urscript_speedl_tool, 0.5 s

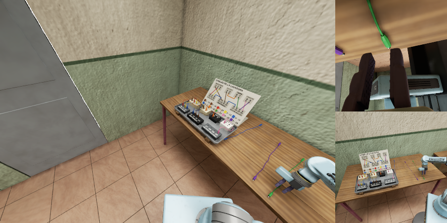R 600 683 180, -38 91 -19, 46 1 -89, 20. Base. Camera 739, 0 65 76, 100 0 0

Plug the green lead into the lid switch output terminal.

speedl(in_tool([0.004, 0.000, 0.011, 0.00, 0.00, 0.00]), a=5)
rq_move(184)
set_base([0.000, 0.000, 0.000])
